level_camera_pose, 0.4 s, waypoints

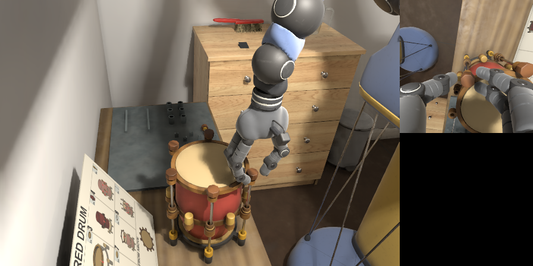R 139 508 567, -1 100 0, -95 -1 -30, 31, tips 0 -28 176, 15 26 177, -15 26 178. Base. Camera 782, 2 58 81, 100 -3 0
R535627392499600500405499470031t500500500i500500500m500500500 B500500500

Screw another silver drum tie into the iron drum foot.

R535627392500600500405499470017t500510499i500493500m500492499
